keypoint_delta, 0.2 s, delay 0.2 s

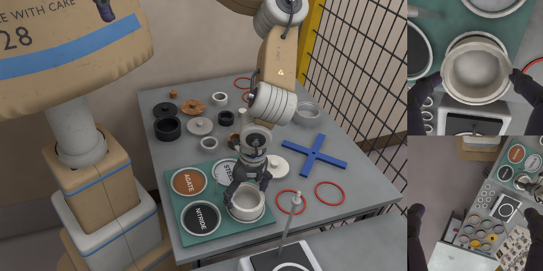R -179 155 342, 0 100 0, 78 0 63, 126, tips 0 -74 146, 0 74 147. L 105 674 481, 0 100 0, 88 0 48, 83, tips 0 51 146, 0 -48 147. Base. Camera 740, -1 69 72, 100 1 0

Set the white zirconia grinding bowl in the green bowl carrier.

R500500500500500500500500500 L499506500488500492514500507t500463493i500553483 B500500500
